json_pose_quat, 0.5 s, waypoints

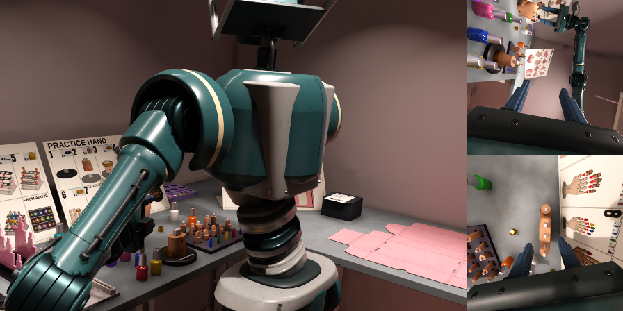R 631 -230 122, 0 0 -100, 99 14 0, 46. L 291 43 183, 38 -93 0, 0 0 100, 56. Base. Camera -479 772 527, 58 -79 -18, -79 -60 7
{"right": {"position": [0.631, -0.230, 0.122], "rotation": [0.001, 0.655, 0.756, -0.001], "gripper": 0.046}, "left": {"position": [0.291, 0.043, 0.183], "rotation": [0.693, 0.694, 0.136, 0.136], "gripper": 0.056}, "base": [0.000, 0.000, 0.000]}

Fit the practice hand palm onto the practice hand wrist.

{"right": {"position": [0.629, -0.230, 0.074], "rotation": [0.001, 0.658, 0.753, -0.001]}}
